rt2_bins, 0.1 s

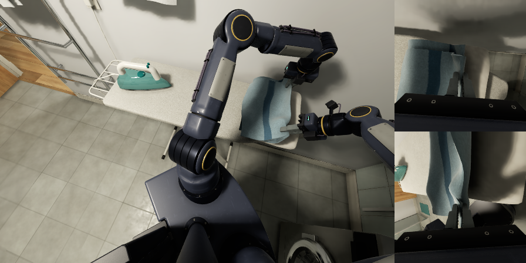R 442 150 1014, -37 49 -79, 56 -56 -61, 8. L 612 318 1020, 17 12 -98, 70 -71 3, 8. Camera 3 57 1583, 20 39 -90, 89 -46 0

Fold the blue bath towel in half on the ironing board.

0 134 122 125 133 132 128 244 134 122 125 127 127 128 244
